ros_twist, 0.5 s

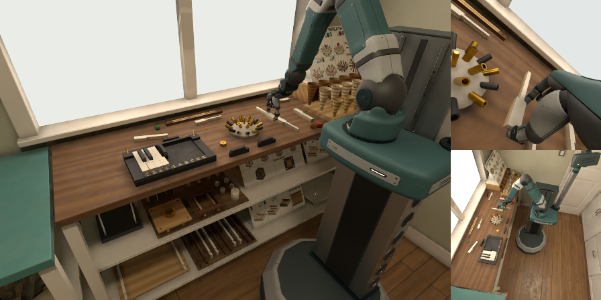R -8 -484 69, 1 1 -100, -18 -98 -1, 31, tips 15 14 125, 15 76 126, 7 43 66. Base. Camera 734 359 574, -43 -73 -54, -86 51 0

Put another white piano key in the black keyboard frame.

twist: {linear: {x: 0.074, y: 0.114, z: 0.086}, angular: {x: -0.01, y: -0.06, z: 0.03}}
gripper: {position: 0.016}
thumb: {thumb_x: 0.001, thumb_y: 0.002, thumb_z: -0.002}
index: {index_x: 0.000, index_y: 0.000, index_z: 0.000}
middle: {middle_x: 0.000, middle_y: 0.002, middle_z: -0.003}
cmd_vel: {linear: {x: 0.000, y: 0.000}, angular: {z: 0.000}}
